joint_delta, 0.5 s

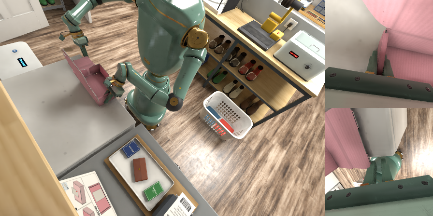R joints 42 60 -46 107 110 -91 62, 432 -273 1, 1 39 -92, -1 -92 -39, 13. L joints 62 29 -77 112 55 -105 109, 520 93 26, 62 0 -79, -2 -100 -1, 10. Torso joints 310. Base. Camera 715 534 785, -48 -24 -85, -72 66 22

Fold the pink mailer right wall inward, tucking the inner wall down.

R560510505578542481594501 L492502490495469518497499 B500500500
